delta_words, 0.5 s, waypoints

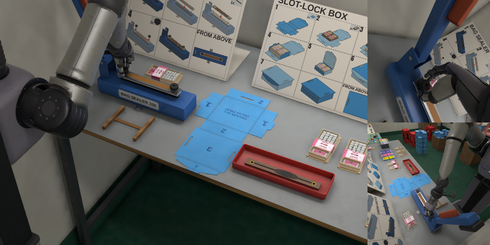R -220 1144 1537, 0 100 0, 13 0 99, 34, tips 12 16 104, 20 63 105, 5 63 105, -8 34 55. Camera 1239, -2 67 75, 100 3 0

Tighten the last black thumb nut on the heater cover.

R right 2 up 3 near 1 ccw 55t499499500i500500500m500500500r500500500
